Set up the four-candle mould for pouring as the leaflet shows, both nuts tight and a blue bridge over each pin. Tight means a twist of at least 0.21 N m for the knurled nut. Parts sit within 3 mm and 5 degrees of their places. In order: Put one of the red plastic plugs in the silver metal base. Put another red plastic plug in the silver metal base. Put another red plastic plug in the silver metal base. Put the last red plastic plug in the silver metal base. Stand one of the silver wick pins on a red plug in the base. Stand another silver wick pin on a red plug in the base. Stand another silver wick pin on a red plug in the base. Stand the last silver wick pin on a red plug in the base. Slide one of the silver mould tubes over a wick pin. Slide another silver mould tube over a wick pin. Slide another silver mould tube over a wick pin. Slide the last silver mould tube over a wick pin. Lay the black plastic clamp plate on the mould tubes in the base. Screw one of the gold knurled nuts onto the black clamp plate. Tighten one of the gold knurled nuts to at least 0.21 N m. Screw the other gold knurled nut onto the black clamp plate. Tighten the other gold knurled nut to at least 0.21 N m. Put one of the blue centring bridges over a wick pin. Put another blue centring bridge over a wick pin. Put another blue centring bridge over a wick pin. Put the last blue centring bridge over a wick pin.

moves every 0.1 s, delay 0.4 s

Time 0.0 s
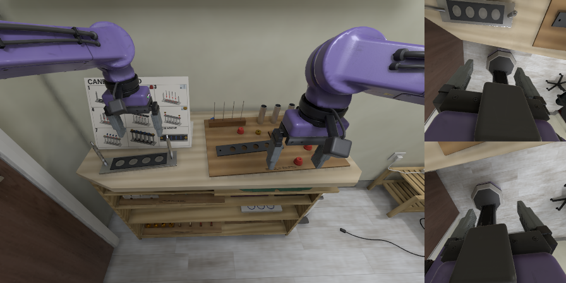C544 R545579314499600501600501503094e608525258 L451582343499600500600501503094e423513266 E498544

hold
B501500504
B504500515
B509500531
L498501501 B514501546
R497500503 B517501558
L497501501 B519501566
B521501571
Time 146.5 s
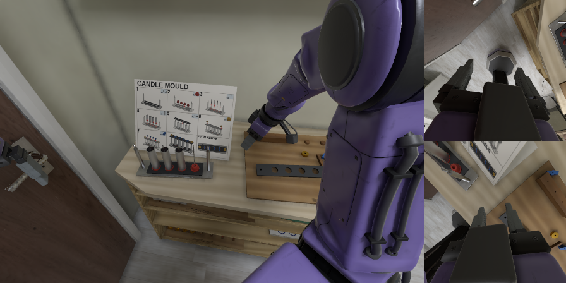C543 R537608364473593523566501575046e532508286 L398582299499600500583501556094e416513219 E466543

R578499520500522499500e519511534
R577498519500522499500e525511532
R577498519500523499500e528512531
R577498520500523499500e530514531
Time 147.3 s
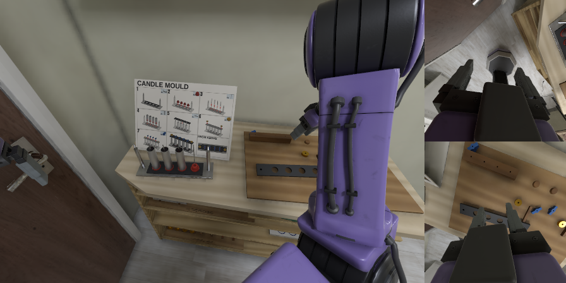C543 R585608375486594532593502536047e541514306 L398582299499600500583501556094e416513219 E466543

R580501519501523499500
R579502519500523499500
R577502518500523499500
R576501518500523499500e544539519
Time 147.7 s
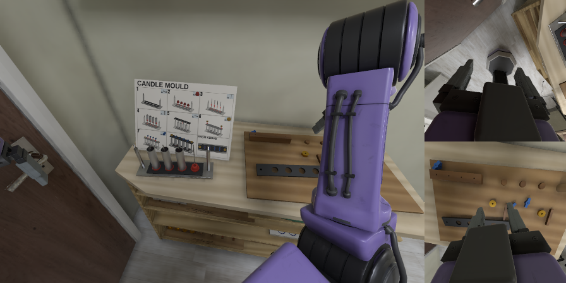C543 R609607382494594534599502512052e553521315 L398582299499600500583501556094e416513219 E466543

R576500518501523498503e547543517
R575501518501522498500e551548512
R573503518501521499495e556556506
R561508514501518499500
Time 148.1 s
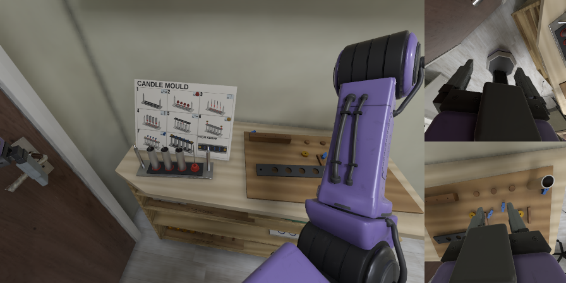C543 R633608388503594534599502487052e567531322 L398583299499600500583501556094e416513219 E466543

R544513509501513499500
R525513505
hold
hold
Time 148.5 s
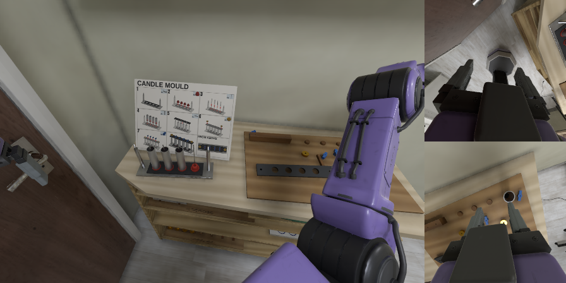C543 R656609393511594532594501465050e584547325 L398582299499600500583501556094e416513219 E466543

hold
hold
hold
R501500500
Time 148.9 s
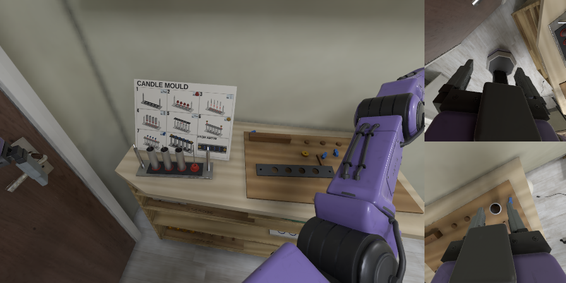C543 R662612394513594532591501459050e589554324 L398582299499600500583501556094e416513219 E466543

hold
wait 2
R499508501
R498516501
R498523501
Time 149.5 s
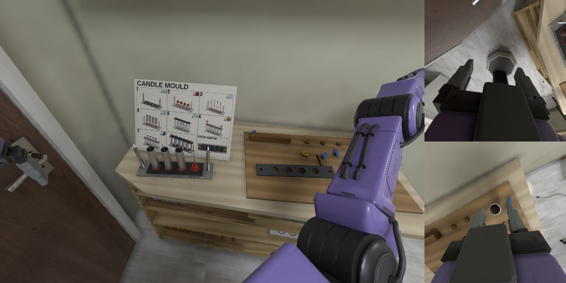C543 R663612395514594532591501459050e589554324 L398582299499600500583501556094e416513219 E466543

R499525500500501500500
R500524500
R500521500
R500514500
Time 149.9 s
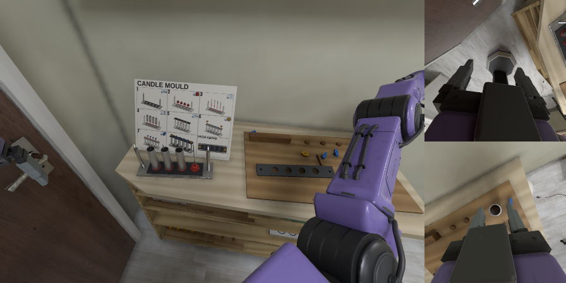C543 R662616395514594532591501459050e589555325 L398582299499600500583501556094e416513219 E466543

hold
hold
hold
hold
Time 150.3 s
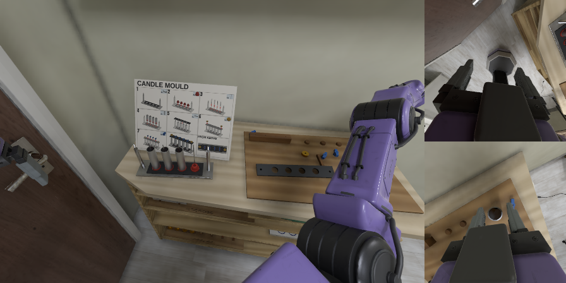C543 R662623395514594532591501459050e589558326 L398582299499600500583501556094e416513219 E466543

R500500500500500500460
R500500500500500500460
R500500500500500500460
R500500499500500500490
R500500499500500500490
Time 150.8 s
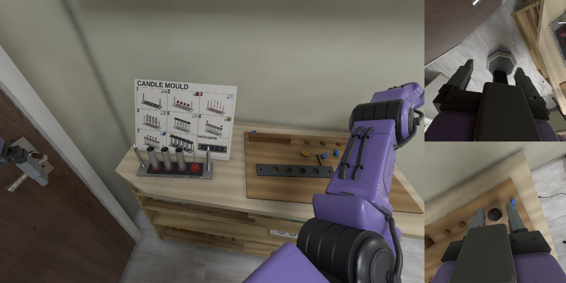C543 R662623395514594532591501459045e589558326 L398582299499600500583501556094e416513219 E466543

R500500499500500500490
R500500500
hold
hold
hold
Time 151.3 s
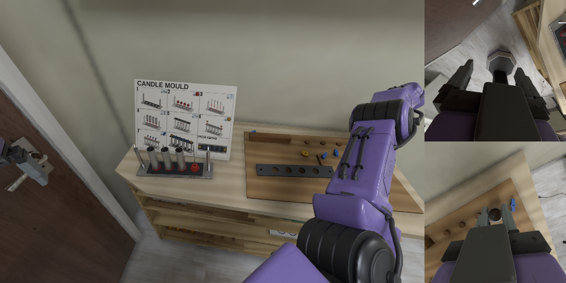C543 R662623395514594532591501459030e589558326 L398582299499600500583501556094e416513219 E466543

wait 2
R500488500
R497475500500498500500
R483462501500493500500
R465456499500487500500
R449460498500482500500e460450500
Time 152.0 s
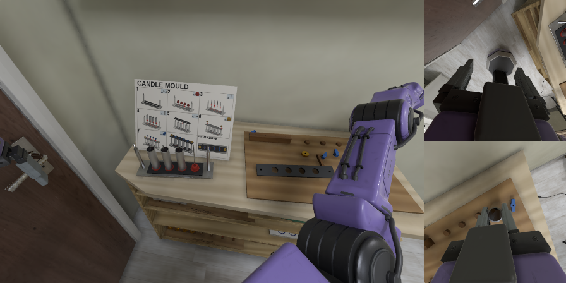C543 R662623395514594532591501459030e589558326 L398582299499600500583501556094e416513219 E466543

R439467497499478500500e455451498
R434475496499475500500e455455494
R431480495499474500500e457458490
R430483494499473501500e460463487
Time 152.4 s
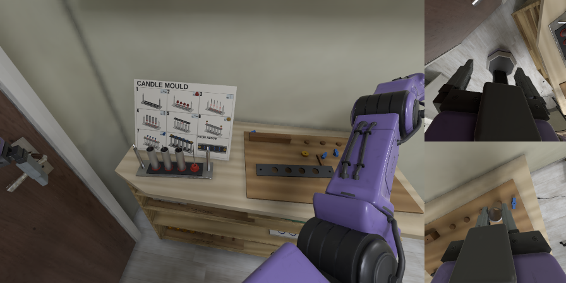C543 R656613395511593534594501466030e582546325 L398582299499600500583501556094e415513219 E466543

R430484494499473501500
R431485494500473501500
R431485495500473501500
R432486495500473500500
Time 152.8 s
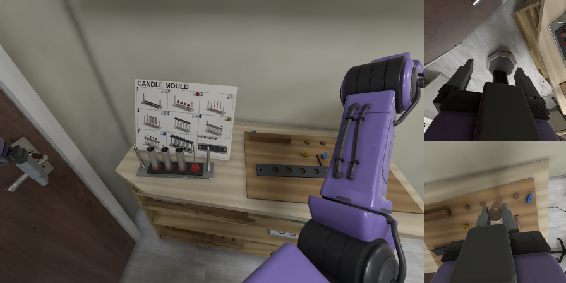C543 R636605394503594535600500491030e568533323 L398583299499600499583501556094e416513219 E466543

R431485495499473500500e469479483
R431485495499474500500e470482483
R430484494499474500500e471484482
R430484494499473501500e473485480
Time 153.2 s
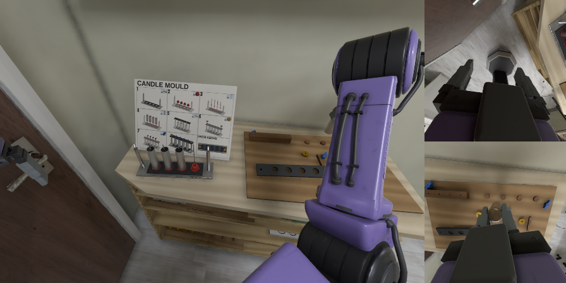C543 R615600392493593535598500520030e558523317 L398582299499600500583501556094e416513219 E466543

R430483492500473501500e475486480
R431483492500473501500
R431484492500473501500
R431484492499473500500
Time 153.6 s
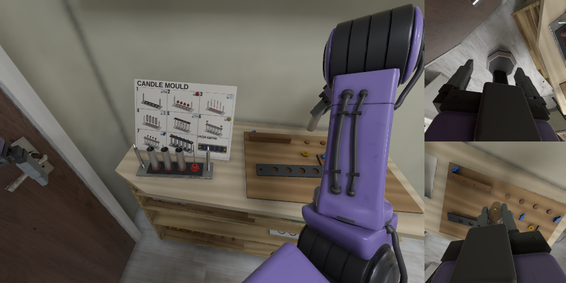C543 R593595391484594531589500546030e549518312 L398582299499600499583501556094e416513219 E466543

R431485492499473500500e480492483
R431486491499473500500e481494484
R431488490500474501500e482495485
R432489488500474501500e484496486
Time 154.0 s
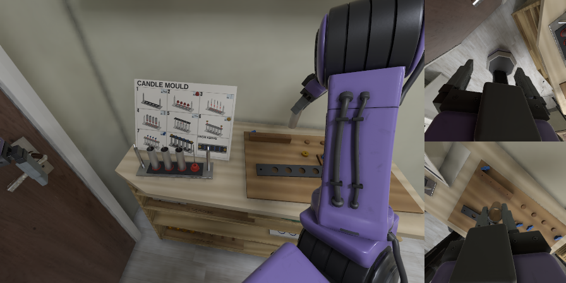C543 R572590388475594525572500570030e542514305 L398582299499600500583501556094e416513219 E466543

R434489486500474501500e485496486
R434489484500473500500e485497486
R434489482499473500500e485498487
R434491481500473500500e486498487
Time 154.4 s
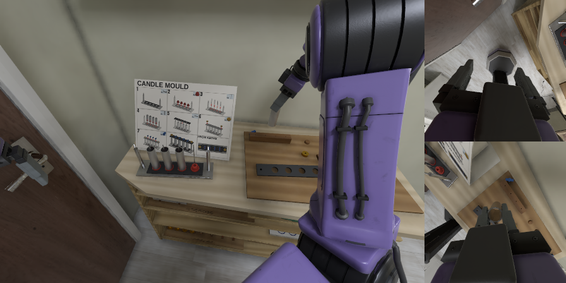C543 R550585385470594517549500587030e536512300 L398582299499600500583501556094e416513219 E466543

R435492479500474501500e486499488
R436495477500474501500e486500489
R437497475499474501500e486501490
R437498474499473500500e486501491
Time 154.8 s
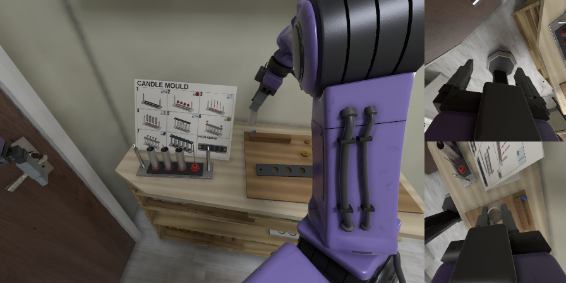C543 R530582380467594507523500597030e531511296 L398582299499600500583501556094e416513219 E466543

R437499473499473500500e486502492
R437501472500474500500e485503493
R439504472500475501500e484504494
R447511475500478501500e484506497
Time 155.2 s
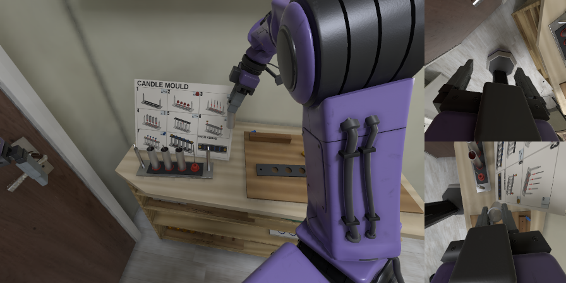C543 R510580373465594498494500600030e526511292 L398582299499600500583501556094e416513219 E466543

R457518480500482501500e484507500
R472526487500488501500e486507503
R485533494e488508505
R494543498e493507511
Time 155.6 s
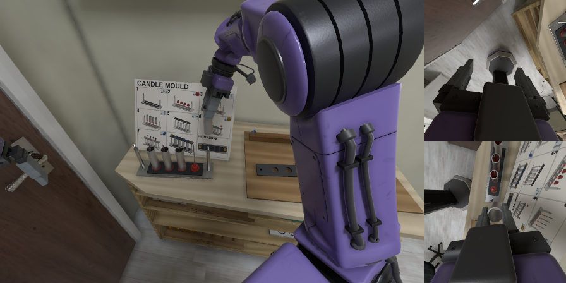C543 R490581364468594488467501594030e521512290 L398582299499600500583501556094e416513219 E466543

R498551500e497508516
R500557500
R501557500
R501550499
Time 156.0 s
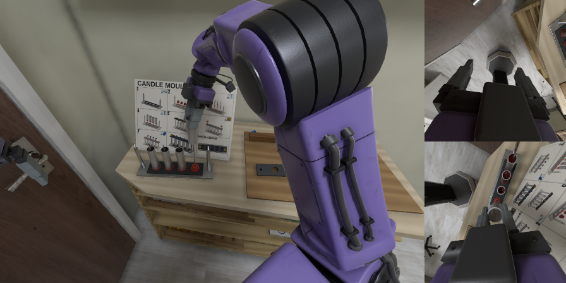C543 R481589360469594484454500589030e517515291 L398582299499600500583501556094e416513219 E466543

R501538499
R501524499
R501512499
hold
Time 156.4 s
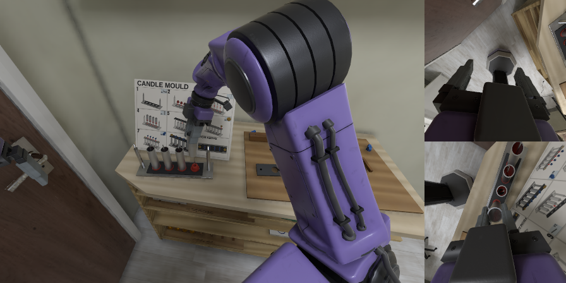C543 R481607360469594483454501589030e516518297 L398582299499600500583501556094e416513219 E466543

hold
hold
hold
hold
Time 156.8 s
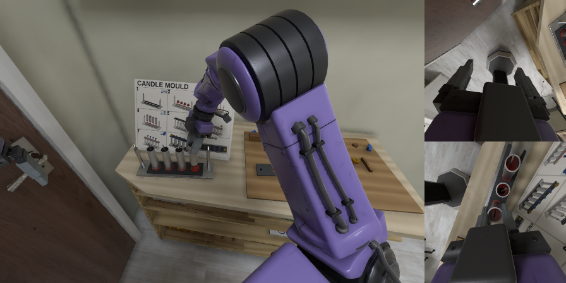C543 R481615360469594484454500589030e515519299 L398582299499600500583501556094e416513219 E466543

R501501499
R501503499
R501505498
R501506498
R501507498e495503500
R501507499
R501507500
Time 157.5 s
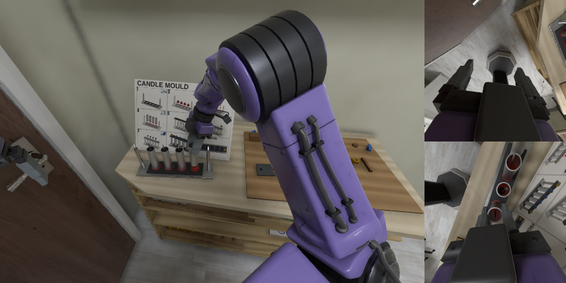C543 R482615360469594484454500589030e515520299 L398582299499600500583501556094e416513219 E466543

R501507500
R501507500
R501508500
R500508500
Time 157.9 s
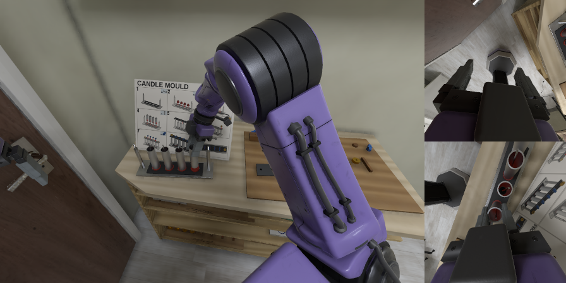C543 R482618359469594484454500589030e513520299 L398582299499600500583501556094e416513219 E466543

R500507500
R500505500
hold
hold
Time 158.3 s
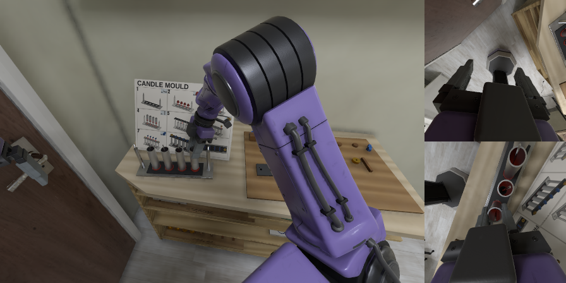C543 R482620360469594484454500589030e513521300 L398582299499600500583501556094e416513219 E466543

hold
R500501500500500499515
hold
hold
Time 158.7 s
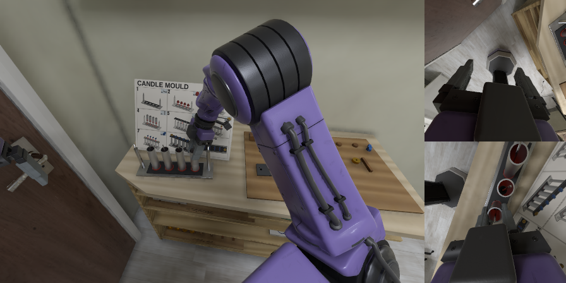C543 R482622360469594484454500589030e513522301 L398582299499600500583501556094e416513219 E466543

R500500500500500500500
R500498499
R500491499
R500480500
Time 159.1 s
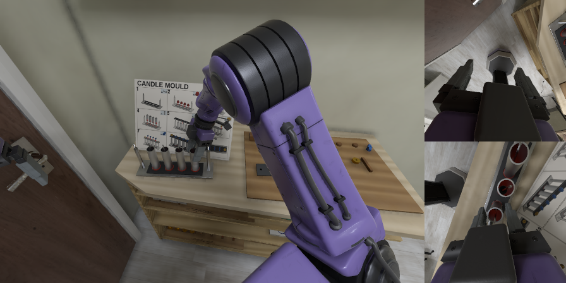C543 R482622360469594484454500589045e513522301 L398582299499600500583501556094e416513219 E466543

R501468500
R503459499500500500505e509487484
R516457499501503500500e512484480
R534462498502506499500e515482476
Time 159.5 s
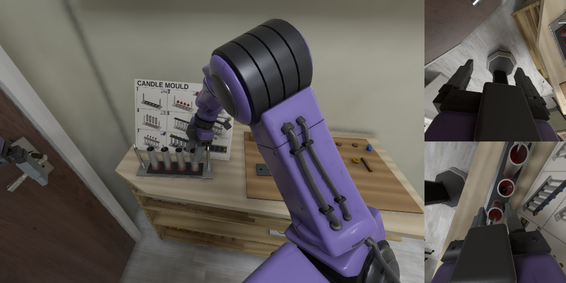C543 R482620359469594484454500589045e513521300 L398582299499600500583501556094e416513219 E466543

R553473498504509498500e518481476
R566484498505511498503e518483478
R573494499505511497500e517486482
R575500499505512497503e516489487
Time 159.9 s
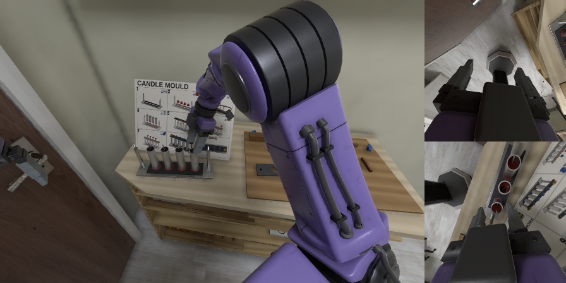C543 R486607359469594486457499590050e517516294 L398582299499600500583501556094e416513219 E466543

R576504498505512496500e515491490
R577507498506512496503e515493493
R577510498506512496500e515495498
R577512498506512495500e515496503
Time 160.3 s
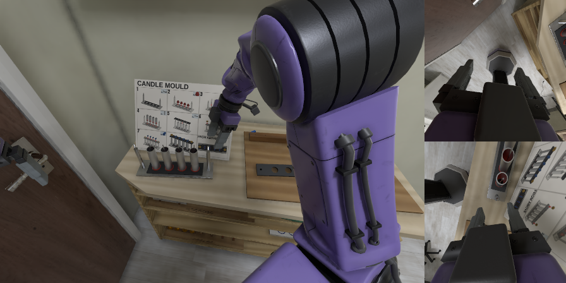C543 R507603359470595495468495594056e523511288 L398582299499600500583501556094e416513219 E466543

R577514498505512495500e515498508
R578516498505512495505e508502514
R577518498505512495500e503506521
R576520498505512495503e501509527
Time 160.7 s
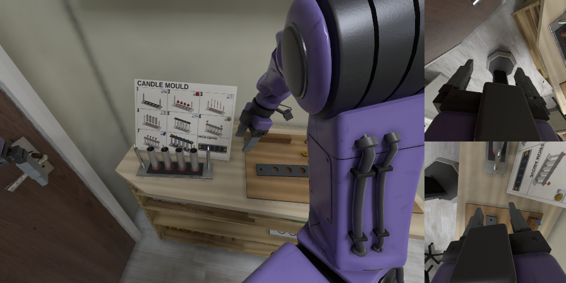C543 R531606359473596504480490597059e528509287 L398582299499600500583501556094e416513219 E466543

R574523499505512494500e509509530
R572526498505511494500e519508531
R565533498504510494500
R556540497503509495500
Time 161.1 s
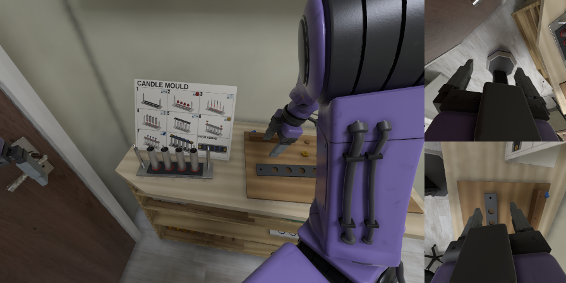C543 R555611359478597513492485599067e531510292 L398582299499600500583501556094e416513219 E466543

R539541498
R522538499501504497505
R510526499501502498500
R503515500501501499497
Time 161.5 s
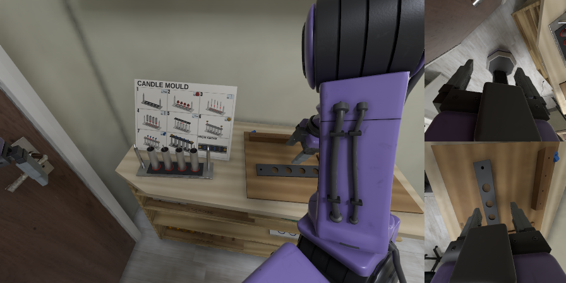C543 R575620358485597519502481598067e538513302 L398583299499600500583501556094e416513219 E466543

hold
hold
R500500500
hold
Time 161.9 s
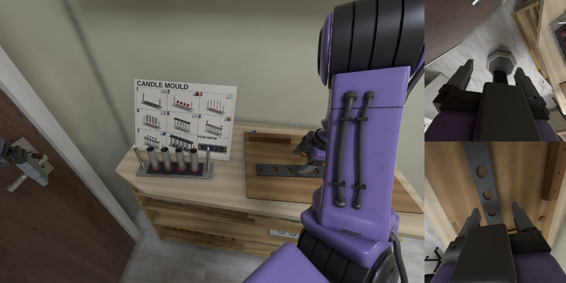C543 R581630358487597521505480598068e545515307 L398583299499600500583501556094e416513219 E466543

hold
R499509497499499499500e499504505
R497518495e503507510
R497526494498499500500e507509513
R498526496499499500500
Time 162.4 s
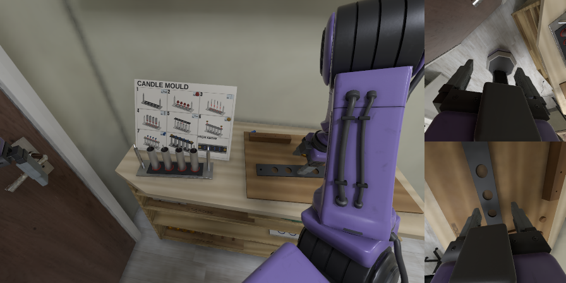C543 R581631358487597521506479598069e546515308 L398583299499600500583501556094e416513219 E466543

R499519498
hold
hold
hold
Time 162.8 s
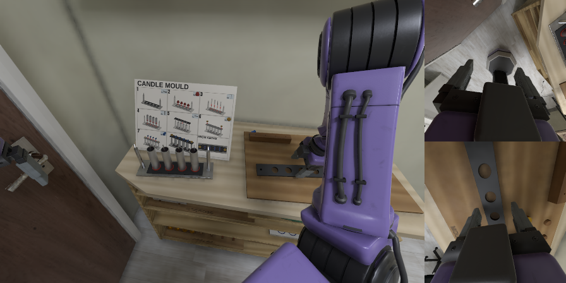C543 R580637357487597519504481598069e548517311 L398582299499600500583501556094e416513219 E466543

hold
R500501500500500500460
R500501500500500500460
R500500500500500500460
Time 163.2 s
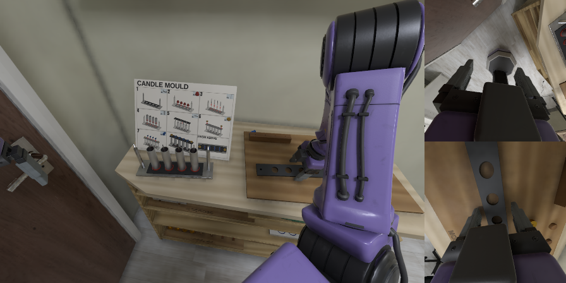C543 R580639357487597520504481598069e549518312 L398582299499600500583501556094e416513219 E466543

R500500500500500500490
R500500500500500500490
R500500500500500500490
hold
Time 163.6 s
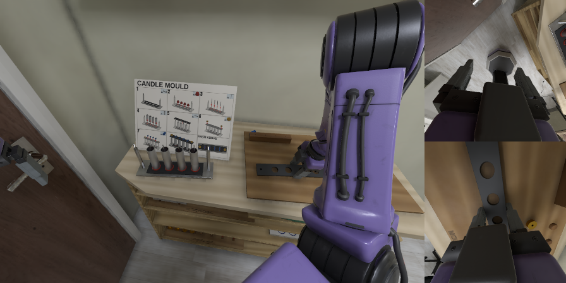C543 R580639357487597519504481598048e549518312 L398582299499600500583501556094e416513219 E466543

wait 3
R500488499
R499475499
R492457503e470487479
R482446507499500500500
R468443512497500500500
R457446517
R447453519496500500500e454498474
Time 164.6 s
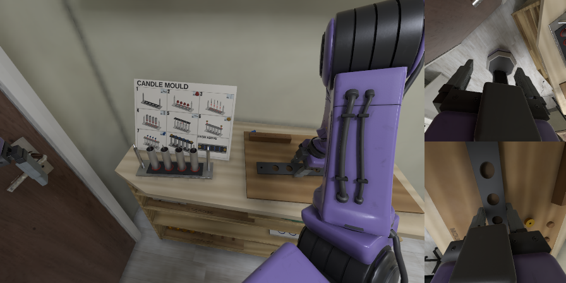C543 R579633356487597520504481598048e545516309 L398582299499600499583501556094e415513219 E466543

R441459519496500501500e458501475
R436464516495500501500e461504477
R432469513495500501500e466505478
R429474511495500501500e469506480
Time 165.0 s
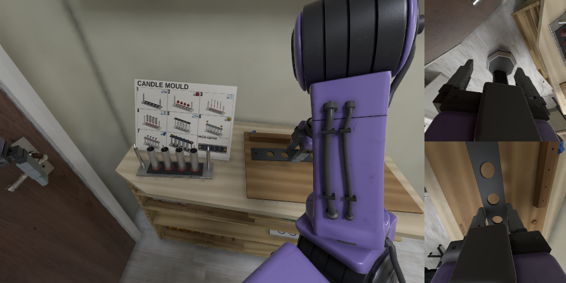C543 R568617361488598517504483598048e531513300 L398583299499600500583501556094e416513219 E466543

R427479508495500501500e473506481
R426483505495500501500e485501482
R425486502495500501500e498496484
R424488500495500501500e507493488
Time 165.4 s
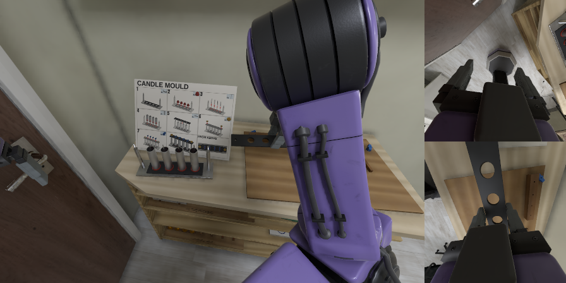C543 R548606366487598512505488599048e519514293 L398582299499600500583501556094e416513219 E466543

R423490498495500501500e508494493
R423493496495500501500e510494498
R423496494495500501500e507497503
R423498492495500502500e505499507
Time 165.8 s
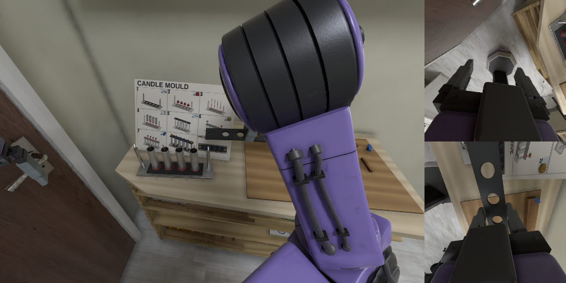C543 R525601367487599507505494600048e515514287 L398582299499600500583501556094e416513219 E466543

R423499491495500502500e502502511
R422500491495500502500e499506515
R422500492496500502500e497509520
R424504493496500502500e490514522
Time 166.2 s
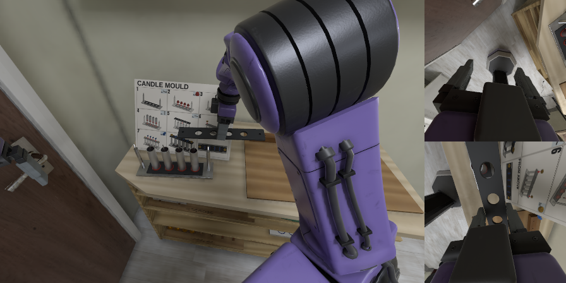C543 R501600365487599501505499600048e517513287 L398582299499600500583501556094e416513219 E466543

R430507494496500502500e487517523
R446514495e490516522
R465518496
R482515498499500501500
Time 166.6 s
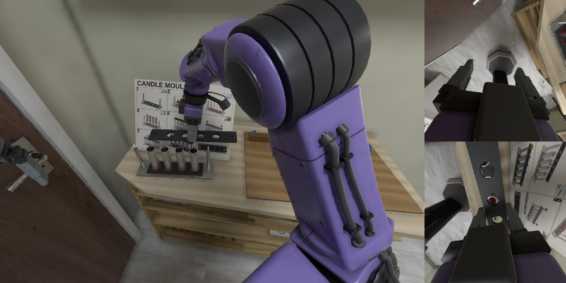C543 R477600363487599496505504600048e516516293 L398582299499600500583501556094e416513219 E466543

hold
R497503499
hold
hold
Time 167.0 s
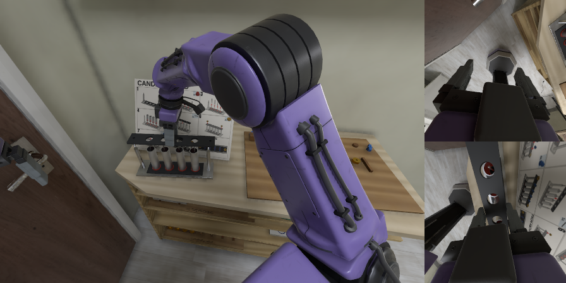C543 R464605361486599494505507600048e513520298 L398582299499600500583501556094e416513219 E466543

hold
hold
hold
R500501500
R501504499
